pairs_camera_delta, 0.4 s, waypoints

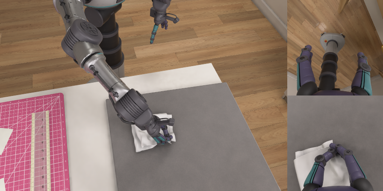R 68 121 683, 56 57 60, -19 80 -57, 0, tips 0 1 96, 8 -5 96, -8 4 98. L 56 -234 914, -3 58 82, -52 69 -51, 83, tips 0 50 96, 8 -49 97, -8 -49 97. Camera 1510, 3 -58 -82

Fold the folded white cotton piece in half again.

R: position x=+2 y=-2 z=-7 grip=+1 thumb thumb_x=+0 thumb_y=+9 thumb_z=-5 index index_x=+0 index_y=-3 index_z=-2 middle middle_x=+0 middle_y=-10 middle_z=-4 | L: position x=+0 y=+0 z=+0
